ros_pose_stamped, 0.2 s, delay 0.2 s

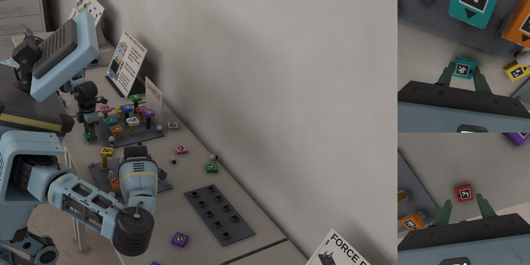R 359 -251 59, 0 0 -100, -14 -99 0, 57. L 361 279 25, 0 0 -100, 10 -100 0, 44. Base. Camera -59 -1319 1114, 43 72 -55, 88 -48 6
right_pose: {position: {x: 0.3586, y: -0.2507, z: 0.0593}, orientation: {x: 0.997, y: -0.072, z: 0.000, w: 0.002}}
right_gripper: {position: 0.0573}
left_pose: {position: {x: 0.3606, y: 0.2794, z: 0.0245}, orientation: {x: 0.999, y: 0.049, z: 0.001, w: 0.001}}
left_gripper: {position: 0.0436}
base: {forward: 0.0000, left: 0.0000, turn_left: 0.000}

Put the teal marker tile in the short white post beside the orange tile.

right_pose: {position: {x: 0.3586, y: -0.2507, z: 0.0594}, orientation: {x: 0.997, y: -0.073, z: 0.000, w: 0.002}}
left_pose: {position: {x: 0.3603, y: 0.2615, z: 0.0713}, orientation: {x: 1.000, y: 0.008, z: 0.003, w: 0.002}}
left_gripper: {position: 0.0376}
base: {forward: -0.0001, left: 0.0000, turn_left: 0.000}
